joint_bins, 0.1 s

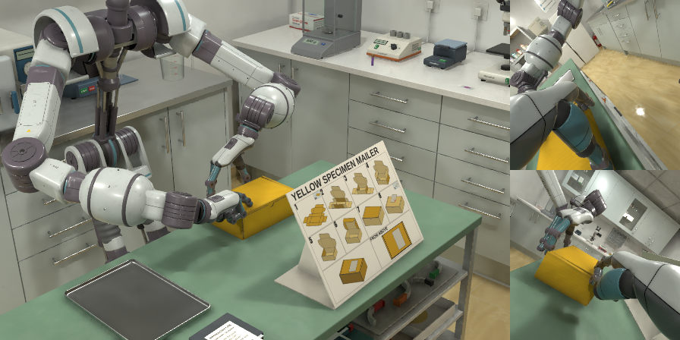R joints 69 45 -64 77 131 -60 -83, 724 -142 934, 1 47 -88, 4 88 47, 0, tips 44 96 117, 41 137 149, 8 50 80. L joints 63 37 -58 111 78 -71 -40, 564 -8 946, 10 -1 -99, 14 99 0, 119, tips 22 13 152, 30 -127 154, 5 -129 154. Torso joints 529. Base. Camera 1962 -1328 1905, -63 65 -42, 72 69 -2

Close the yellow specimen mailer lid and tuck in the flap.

128 128 128 128 128 128 128 0 128 128 128 128 127 128 128 128 128 128 128 128 128 128 128 128 255 128 128 128 128 128 128 128 128 128 128 128 128 128
